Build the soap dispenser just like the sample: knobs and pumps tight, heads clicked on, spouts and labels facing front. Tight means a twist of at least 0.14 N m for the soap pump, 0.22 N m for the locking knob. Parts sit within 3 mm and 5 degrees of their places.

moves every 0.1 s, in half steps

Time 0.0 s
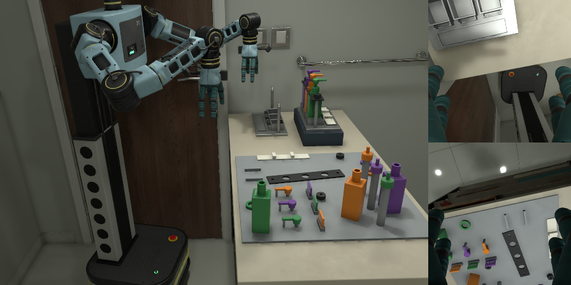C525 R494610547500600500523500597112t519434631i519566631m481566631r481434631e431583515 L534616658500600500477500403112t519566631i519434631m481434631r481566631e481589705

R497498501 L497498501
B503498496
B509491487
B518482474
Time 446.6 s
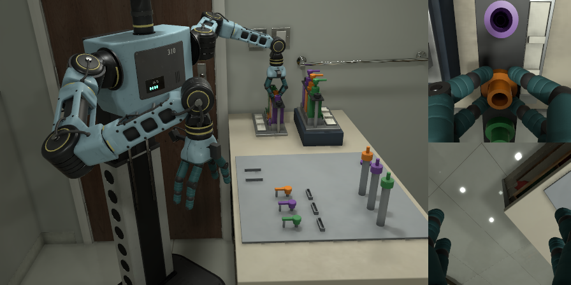C525 R489620441500600500564500577112t519434631i519566631m481566631r481434631e418594440 L565644675500600500400500501014t519516630i519486630m481483630r481515630e493563663

Li502503499m502510496r503497499
Li502503499m502510496r503496499
Li502503499m502510497r503496499
Li502503499m502510497r503496499
Lt500497499i501502499m501505498r501498499
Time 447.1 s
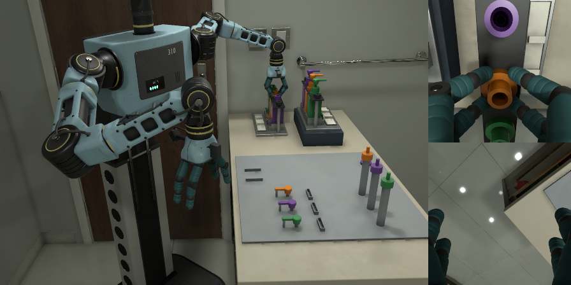C525 R489620441500600500564500577112t519434631i519566631m481566631r481434631e418594440 L565644675500600500400500501014t519516630i519486630m481483630r481515630e493563663

Lt500501500i500501500m500500499r500501500
Lt500502500i500498500m500498500r500502500
Lt500504500i500495500m500496500r500504500
Lt500509500i500488500m500491500r500510500
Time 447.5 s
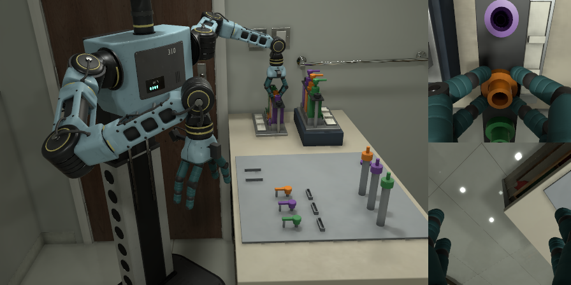C525 R489620441500600500564500577112t519434631i519566631m481566631r481434631e418594440 L565644675500600500400500501018t519518630i519484630m481481630r481517630e493563663

Lt500510500i500487500m500489500r500512500
Lt500509501i500491501m500494501r500509501
Li500496501r500504501
Lt500500501
hold
Lt500498500
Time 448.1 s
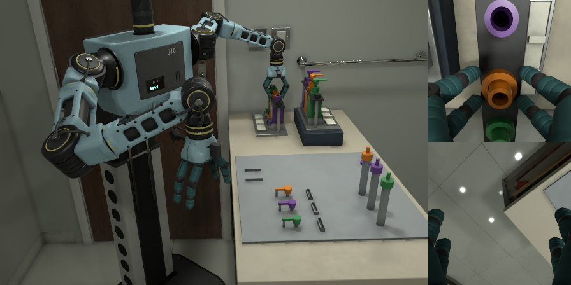C525 R489620441500600500564500577112t519434631i519566631m481566631r481434631e418594440 L565644675500600500400500501039t519527631i519472631m481473631r481527631e493563663

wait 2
L496486500
L496470500
L496448499
L499434493
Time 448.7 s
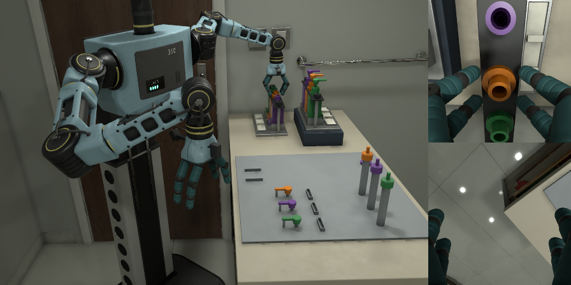C525 R489620441500600500564500577112t519434631i519566631m481566631r481434631e418594440 L565640675500600500400500501039t519527631i519472631m481473631r481527631e492562663

L501434466
L500444435
L499462405
L499476388
